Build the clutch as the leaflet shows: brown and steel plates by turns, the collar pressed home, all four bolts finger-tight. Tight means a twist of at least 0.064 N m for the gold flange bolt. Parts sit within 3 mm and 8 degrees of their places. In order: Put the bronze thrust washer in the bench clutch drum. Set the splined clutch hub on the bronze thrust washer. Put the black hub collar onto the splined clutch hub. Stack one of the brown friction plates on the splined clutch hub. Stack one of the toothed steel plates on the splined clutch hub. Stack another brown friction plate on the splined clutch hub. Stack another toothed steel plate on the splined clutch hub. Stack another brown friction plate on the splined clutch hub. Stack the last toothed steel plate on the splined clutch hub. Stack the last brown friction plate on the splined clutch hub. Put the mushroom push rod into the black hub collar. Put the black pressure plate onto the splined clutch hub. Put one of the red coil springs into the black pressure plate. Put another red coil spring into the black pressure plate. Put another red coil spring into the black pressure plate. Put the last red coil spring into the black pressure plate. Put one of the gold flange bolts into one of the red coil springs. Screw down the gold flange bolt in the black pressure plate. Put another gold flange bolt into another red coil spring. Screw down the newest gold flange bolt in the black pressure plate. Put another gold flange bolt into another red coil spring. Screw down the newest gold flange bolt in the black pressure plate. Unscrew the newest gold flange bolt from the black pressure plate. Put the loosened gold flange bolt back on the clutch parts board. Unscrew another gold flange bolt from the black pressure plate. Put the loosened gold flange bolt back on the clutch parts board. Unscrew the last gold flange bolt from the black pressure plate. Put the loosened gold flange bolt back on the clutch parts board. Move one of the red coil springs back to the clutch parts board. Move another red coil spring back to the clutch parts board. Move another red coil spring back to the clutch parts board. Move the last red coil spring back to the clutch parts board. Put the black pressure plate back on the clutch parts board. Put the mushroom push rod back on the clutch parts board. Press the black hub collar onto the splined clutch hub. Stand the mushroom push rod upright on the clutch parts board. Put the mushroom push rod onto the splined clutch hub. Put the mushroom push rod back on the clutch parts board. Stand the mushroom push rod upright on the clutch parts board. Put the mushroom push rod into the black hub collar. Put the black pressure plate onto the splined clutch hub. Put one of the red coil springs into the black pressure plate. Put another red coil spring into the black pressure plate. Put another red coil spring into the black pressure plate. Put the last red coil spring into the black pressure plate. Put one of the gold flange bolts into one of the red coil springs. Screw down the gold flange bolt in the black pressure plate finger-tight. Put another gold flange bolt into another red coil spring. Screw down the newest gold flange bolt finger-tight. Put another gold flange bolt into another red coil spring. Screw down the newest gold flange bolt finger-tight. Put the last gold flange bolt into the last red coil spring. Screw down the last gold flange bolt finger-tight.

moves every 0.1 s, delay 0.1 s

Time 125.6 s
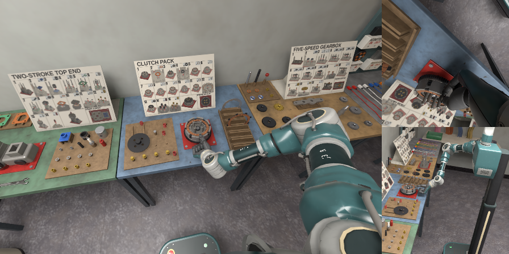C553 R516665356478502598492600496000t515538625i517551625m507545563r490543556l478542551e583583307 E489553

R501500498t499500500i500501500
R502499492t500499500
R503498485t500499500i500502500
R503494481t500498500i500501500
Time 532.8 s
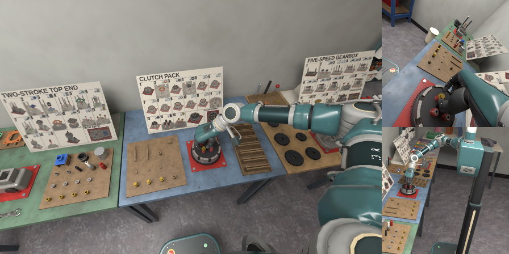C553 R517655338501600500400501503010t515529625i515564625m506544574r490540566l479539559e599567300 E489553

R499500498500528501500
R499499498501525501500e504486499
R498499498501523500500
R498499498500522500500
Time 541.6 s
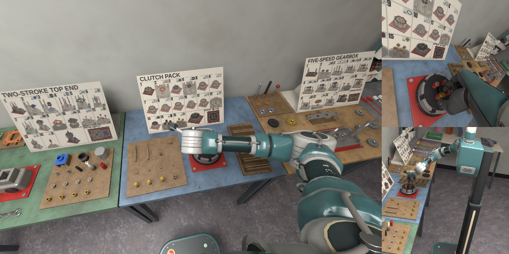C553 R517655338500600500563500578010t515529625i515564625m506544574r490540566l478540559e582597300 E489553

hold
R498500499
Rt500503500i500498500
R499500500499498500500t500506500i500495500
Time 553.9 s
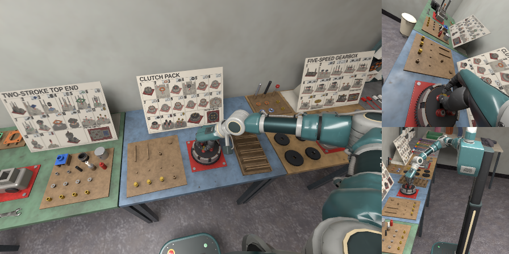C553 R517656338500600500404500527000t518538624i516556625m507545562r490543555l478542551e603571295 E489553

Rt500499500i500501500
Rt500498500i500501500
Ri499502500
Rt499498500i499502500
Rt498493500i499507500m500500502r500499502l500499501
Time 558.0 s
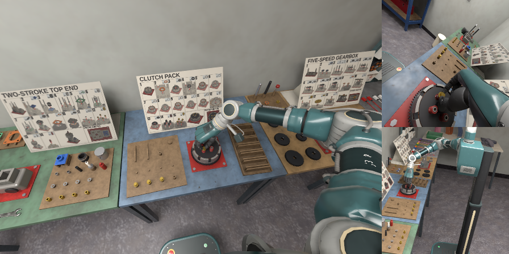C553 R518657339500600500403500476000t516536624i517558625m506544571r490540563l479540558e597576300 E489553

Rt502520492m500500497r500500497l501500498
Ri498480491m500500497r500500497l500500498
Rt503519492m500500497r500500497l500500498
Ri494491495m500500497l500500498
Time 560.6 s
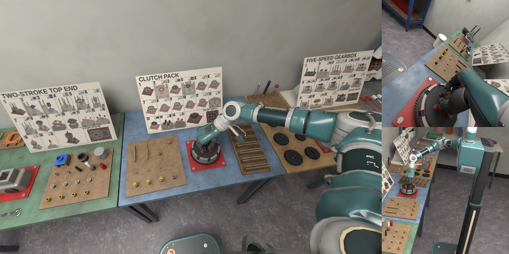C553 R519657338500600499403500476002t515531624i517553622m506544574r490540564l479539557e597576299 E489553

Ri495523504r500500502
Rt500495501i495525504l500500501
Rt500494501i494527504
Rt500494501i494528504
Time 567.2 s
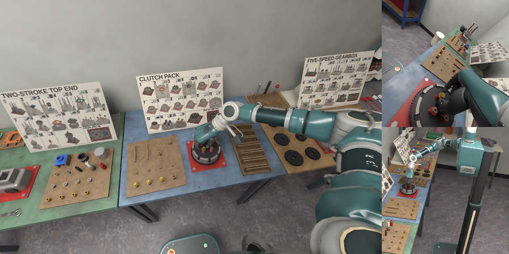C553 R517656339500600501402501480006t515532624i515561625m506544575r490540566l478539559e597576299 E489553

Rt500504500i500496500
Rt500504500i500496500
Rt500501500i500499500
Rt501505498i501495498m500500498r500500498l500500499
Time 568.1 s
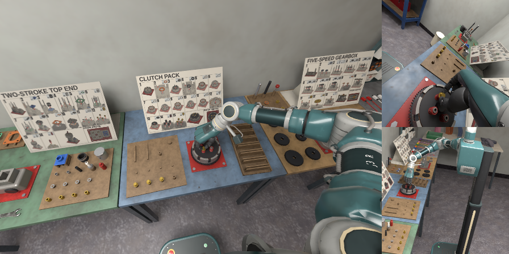C553 R517656339500600501402500480001t515535624i516558626m507544571r491540562l479539556e597576299 E489553

Rm500500497r500500497l500500498
hold
Rm500500497r499500497l500501498
R499499499500494500500t501513496i502487496m500500497r499501498l500501498
R499499499499484500500t502516494i503484494m500500497
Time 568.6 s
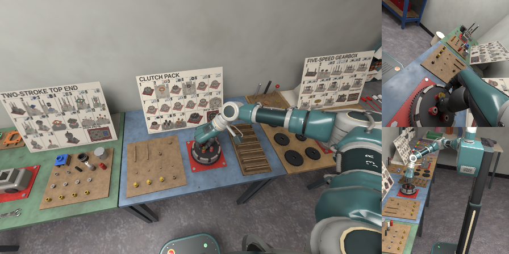C553 R517656339500600501402500479001t515535624i516558625m507544566r490540558l479540553e597576299 E489553

R499499499499477500500t502517494m500501497r500501499l500501499
R499499499500474500500t501517494i503483493r500501499l500501499
R499499498500480500500e485500512
R499499498500490500500t498517494r500501499
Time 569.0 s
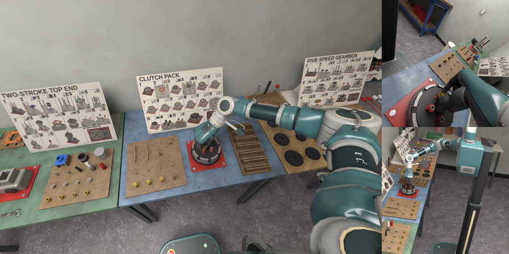C553 R517656339500600500413500452001t518536624i516557625m507545563r490541557l478541552e592578303 E489553

hold
hold
R499499498500491499500
R499499498500482499500
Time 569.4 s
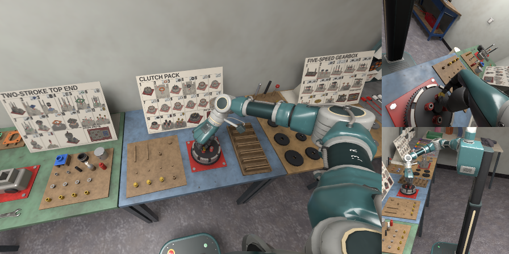C553 R517656338499600500418500443001t518536624i516557625m507545563r490542556l478542551e589577305 E489553

R499499499500486499500t496517494r500501499
hold
hold
Rt493517494
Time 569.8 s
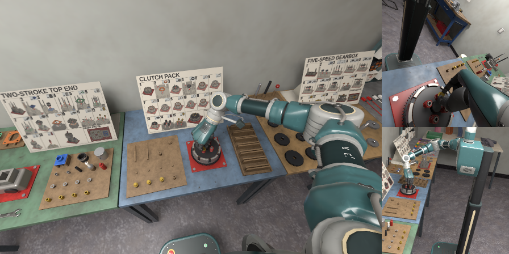C553 R517656338500600500428500431001t520535624i516557625m507545563r490543556l478542551e587577307 E489553

hold
R499500498500495500500t493518493i503481492
R499500498500487500500
R499499498500485500500
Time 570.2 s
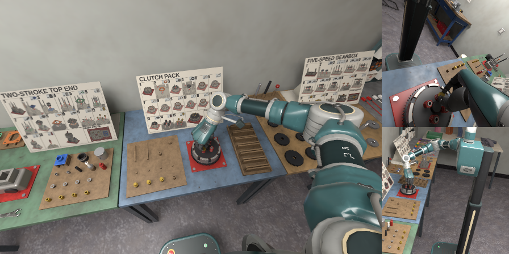C553 R517656338500600500431500427001t518535624i516557625m507545563r490543556l478542551e585578308 E489553

hold
hold
Rt501518493
hold
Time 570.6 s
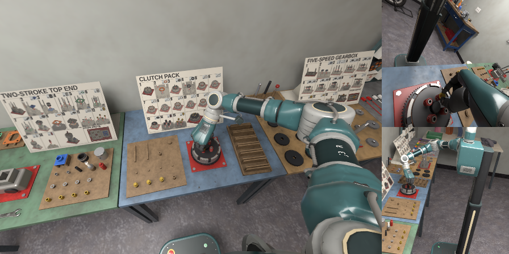C553 R517656338500600500439500420000t511536624i516557625m507545563r490543556l478542551e583578309 E489553

R498499500500494500500t504516495i503484494
R499499499500483499500t504514495i503485494
R500499499500471499500t504513496i503486495e477497513
R500498499500460499500i502487495
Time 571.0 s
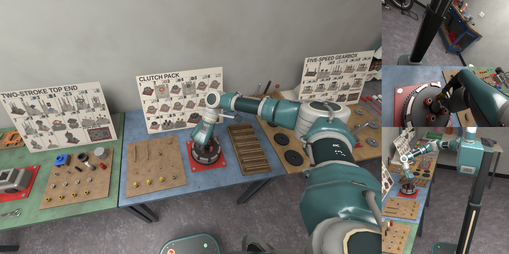C553 R517656338500600500454500411001t512535624i517556625m507545563r490543556l478542551e578578312 E489553

R500499499500453499500t502513496i501488496
R499499499500452500500t502512496e469496513
R499498499500452499500i502488496
R500498499500451499500t502512496
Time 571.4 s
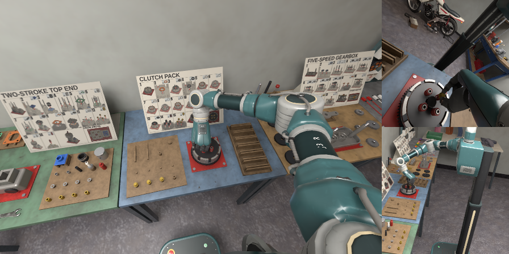C553 R517656338499600500519500402001t513535624i516557626m507545563r490543556l478542551e566576317 E489553

R499499499500461499500
R499499499500481499500
hold
hold
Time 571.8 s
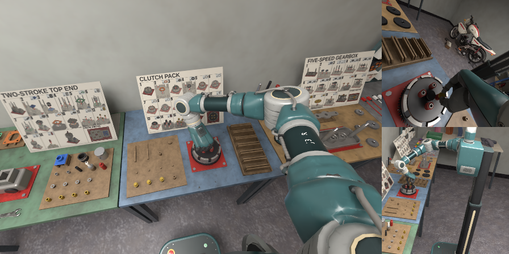C553 R518656338500600500559500419001t514535624i517557626m507545563r490543556l478542551e562575319 E489553

hold
R499499499500502500500t501506498i501494498
R500498499500508500500t501500500i500499500e502498500
R500498499500526500500t500499500i500501500
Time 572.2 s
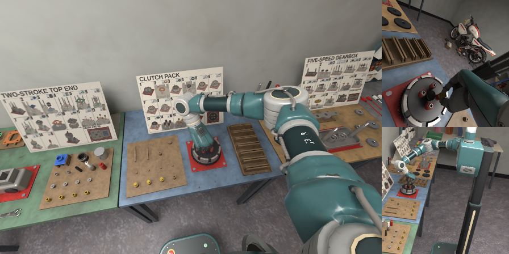C553 R518656338500600500558500418001t514535624i517557626m507545563r490543556l478542551e562575319 E489553

R499498498501544500500t500499500i500502500
R500499498501552501500t500498500e527506490
R500499499500553501500t500497500i499502500
R500499499500554501500t501495500i499505499m500498503r500499504l500499503
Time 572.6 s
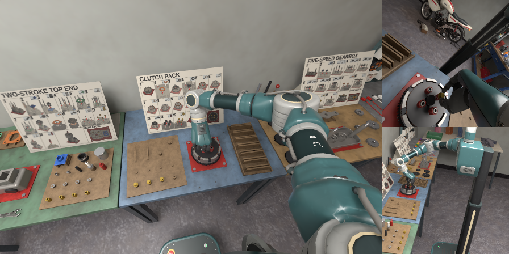C553 R518656338500600500496500400005t513532624i517560626m507545563r490543556l478542551e573577314 E489553

R499499498500554501500t501497500m500499504e540502480
R499499498501554501500i499503500m500499507r500498507l501498506
R499500499501554500500e541495475
R499500499501554501500r500500503l500500503
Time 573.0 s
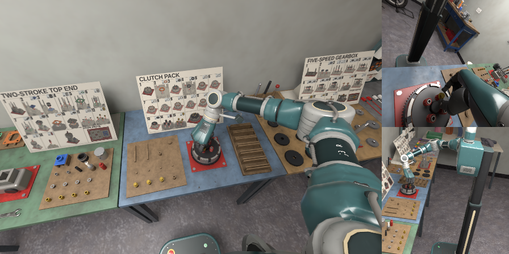C553 R517655338501600500425501433010t514529624i515565626m507543568r490541562l479540556e589577305 E489553

R499500498501552501500t501500500i500499500m499500502r500500502l500500502
R499499498501545501500m499500502r500500502
R499499498501538501500m500500502e519488486
R499500499501534501500m500500502r500500502l500500501
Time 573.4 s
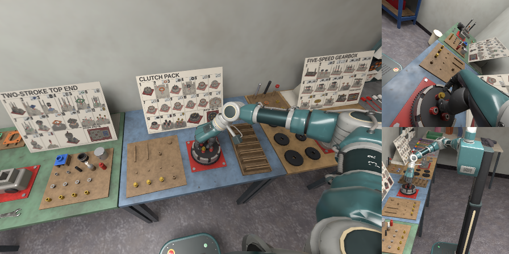C553 R517656339501600500400501499010t515529624i515565626m506543571r490541565l479539559e600573297 E489553

R499499499501531501500m500500502
R499499497500529500500m500500502e509503489
R498499497500529500500
R499500498500529500500
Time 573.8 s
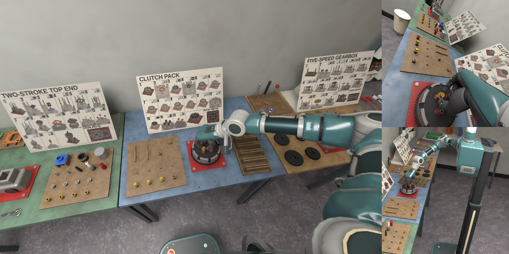C553 R517655338501600500408501538010t515529624i515564626m506543573r490541566l478539559e604572294 E489553

R499499499501532501500
R499499500501535500500
R499499500501539500500
R498499500501545500500e487526501
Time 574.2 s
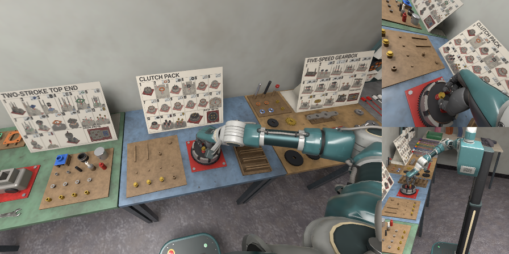C553 R517656338500600499435501576010t515529624i515564626m506543574r490541566l478539559e605579289 E489553

R499500500501551500500
R499500500501554500500
R499501498500554500500e462534512
R499501498500554500500
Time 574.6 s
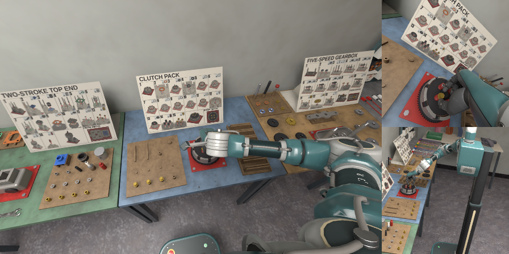C553 R517655339499600500502500600010t515529624i515564626m506543574r490541566l478539559e596592291 E489553

R499501498500549499500
R499501497499530498500
R499500498
hold
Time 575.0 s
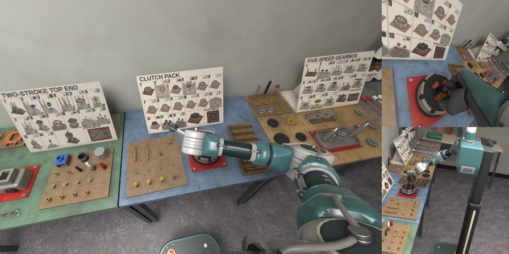C553 R518656338499600500562500579010t515529624i515564626m506543574r490541566l478539559e582604294 E489553

R500500499500500500500
hold
hold
R498499499500499499500t500503500i500496500e501496503
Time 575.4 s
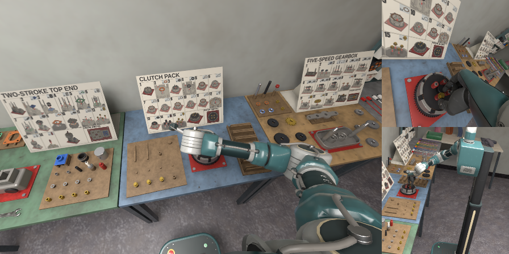C553 R518656338500600500563500578010t515529624i515564626m506543574r490541566l478539559e581604294 E489553

R499499499500497499500t500505500i500494500
R499500499500495500500i501494500
R500500498500492500500t500504500i501494500
R500500498500483500500t500502500i501497500
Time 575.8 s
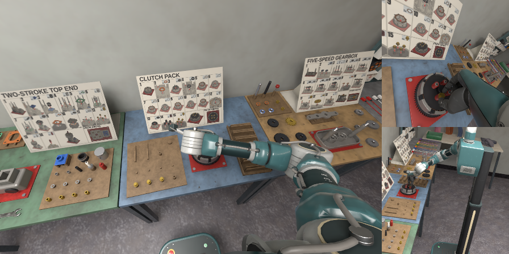C553 R518656338500600500559500581003t515533624i516559626m506543574r490541566l478539559e583603295 E489553

R499500499500471500500t500503499i500495498r500500499
R499500499500458500500t500507497i501491496m500500497r500500497l501500498
R499499499500449500500t501511496i502488495e539466490
R499499498500445500500i502489496m500500497r500500497l501500497
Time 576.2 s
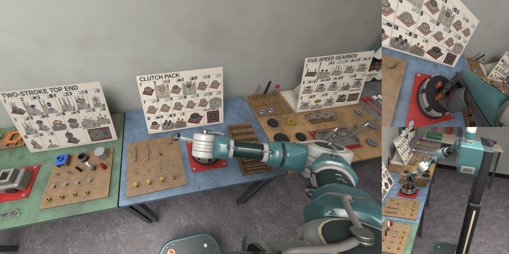C553 R518656338501600500513500599001t516534624i516557625m506543573r490541564l479539558e595593291 E489553

R499499498500446500500m500500497r500500497
R499499498499451500500m500500497l500500498
R499499498499456500500t500509497m500500497r500500497l500500498e512471502
R499499498500461501500m500500497l500500498e505470509
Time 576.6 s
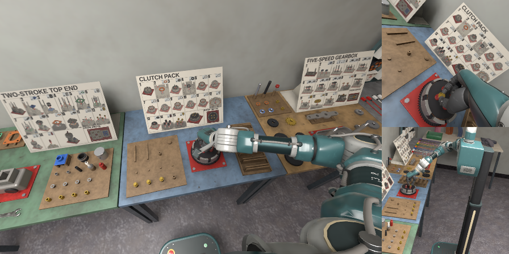C553 R517656338502600499448501585000t516535624i516557625m506544569r490540562l479539556e603583289 E489553

R499499498500466501500m500500497r500500497l500501498
R500499499499470501500
R499499499499472500500m500500497r499501498l500501498
R500499499500472500500
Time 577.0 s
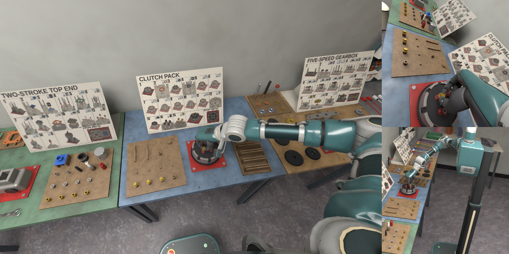C553 R517656338500600500412501548000t515535623i516557625m507544566r491540559l479540553e604572293 E489553

R500500498500471500500e491497510
R499500498500470500500m500501498r500501499l500501499
R499500498500469500500
R499500498499462500500e482510514
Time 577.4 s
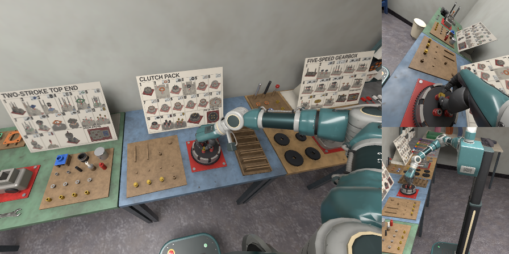C553 R517656339501600500400501508000t516535623i516557625m507544563r490541557l478541552e601570298 E489553

R499499498499453499500r500501499
R499499499500446499500
R499500499500444500500e459507526
R499499498500444500500
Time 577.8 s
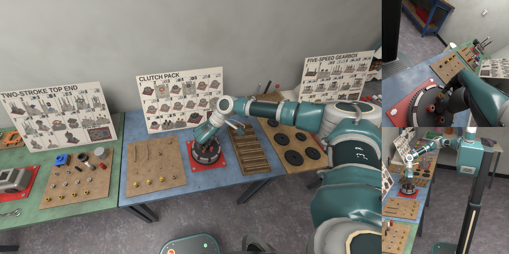C553 R517656338500600500423500436001t515535623i516557625m507545562r490543556l478542551e586574308 E489553

R500499499500445499500e457499523
R500499499500445498500
R500499499500444498500
R500499499500444499500e464494514
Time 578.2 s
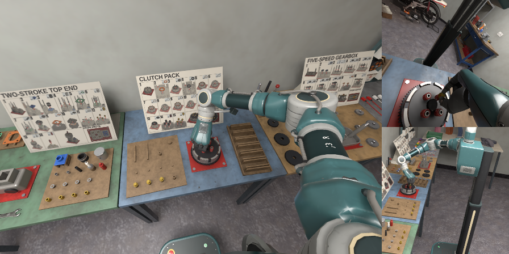C553 R517656338499600500494500400001t516535624i516557625m507545562r490543556l478542551e569574317 E489553

R500499499501444499500
R499499500501458499500
R499499500501481499500
hold
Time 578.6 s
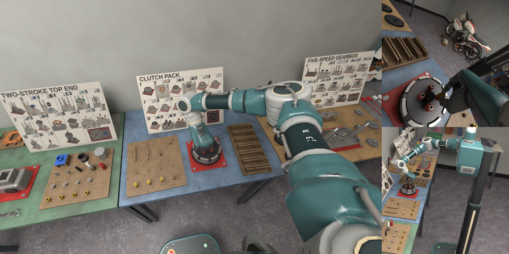C553 R518656338499600499555500417001t516535624i516557625m507545562r490543556l478542551e562572320 E489553

hold
hold
R499499499500502499500t500504499i501495499
R499500499500508499500t500499500i500501500
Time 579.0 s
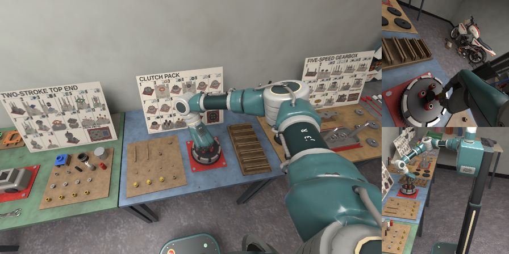C553 R518656338500600500558500419001t516535624i516557625m507545562r490543556l478542551e561572320 E489553

R499500499501526500500e509503497
R500499499501544501500t500498500i500501499
R500499499500552501500t500498500i499501500e529505489
R500499498500553501500t500497500i499502500
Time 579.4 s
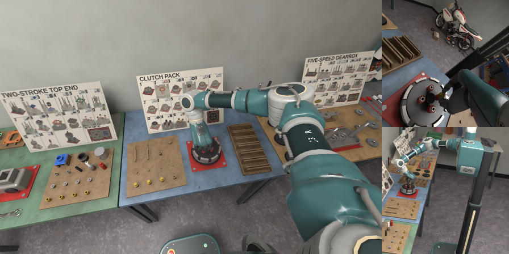C553 R518655338500600500516500401005t515533624i516560625m507545562r490543556l478542551e569574317 E489553

R499499499501554500500e537502484
R499499498501554500500t501500500
R499499498501553501500t500500501i500503500m500500502r500498503l500500502
R500500498501553502500m500499507r500498506l501498505e542496475
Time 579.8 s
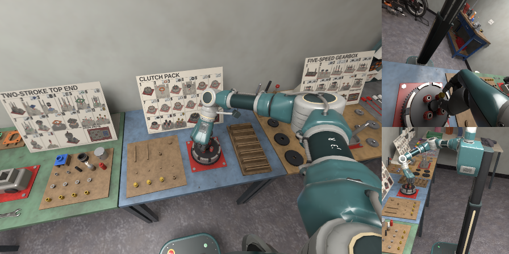C553 R517655338501600500440501420007t516531624i515561625m507545562r490542556l478542551e585575309 E489553

R500500499501554501500t500499500m500499505r500498506l500499503
R499499499501552501500t500499500m500499507r500500502l501498505
R498499498501544501500m500500505r500500502e525490481
R498499498501536501500m499500505r500500502e516486489
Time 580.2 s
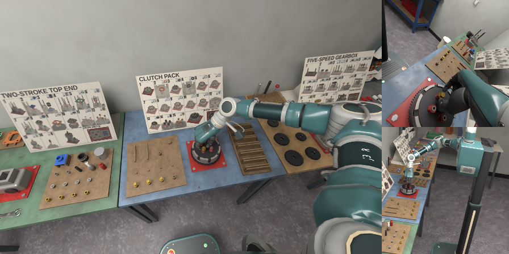C553 R517655339501600500401501484009t515530624i515564626m507543570r490540562l479539557e598571300 E489553

R499500498501532501500l500500502
R499500498501529501500r500500502e507488496
R499499498500525500500m500500501r500500502
R498499498500524500500e504496497
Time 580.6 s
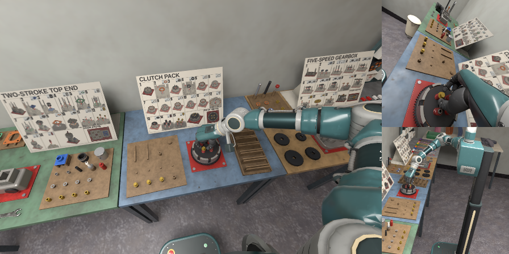C553 R517656339501600500405501530009t515529624i516564626m506543573r490540565l479539559e602565298 E489553

R499499498500524500500
R499499498501524501500
R499500498501529500500
R499500499500535500500
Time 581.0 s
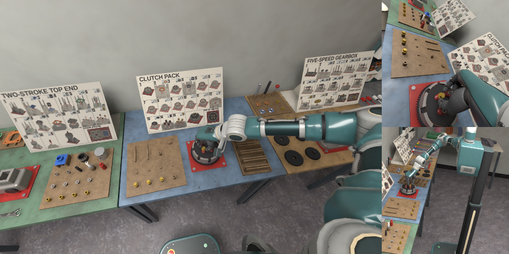C553 R517655338500600500418501557009t515529624i516564626m506543574r490540566l479539560e604569295 E489553

R499499501501540500500
R499499501501546500500e488525502
R498499500501551500500
R498500500501553500500
